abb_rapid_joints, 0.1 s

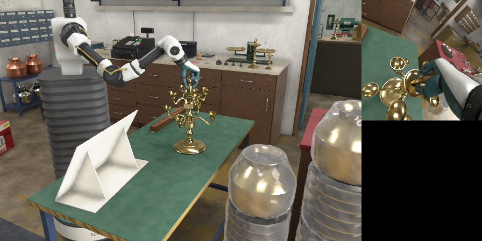R joints 43 39 82 51 -92 -23, 562 -445 339, -1 0 -100, 93 38 0, 22, tips 15 29 124, 24 65 126, 6 66 125, -9 40 58, -21 40 53. Torso joints 395. Base. Camera 198 -1879 740, 20 91 -37, 98 -22 -1
MoveAbsJ [43.0,38.7,81.6,51.4,-92.1,-22.9], vmax, fine, tool0;
g_MoveTo 21.7;
Set_thumb [15.3,28.8,124.3];
Set_index [24.3,64.9,125.6];
Set_middle [6.3,66.1,125.4];
Set_ring [-9.4,40.3,57.6];
Set_little [-21.3,40.2,52.6];
Set_torso [395.1];
Set_base [0.0,0.0,0.0];

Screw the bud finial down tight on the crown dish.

MoveAbsJ [38.5,35.0,89.7,33.0,-90.7,2.6], vmax, fine, tool0;
g_MoveTo 6.7;
Set_thumb [16.4,40.4,121.3];
Set_index [22.9,57.6,123.6];
Set_middle [6.0,59.4,123.4];
Set_ring [-9.5,40.9,57.2];
Set_little [-21.2,41.0,51.7];
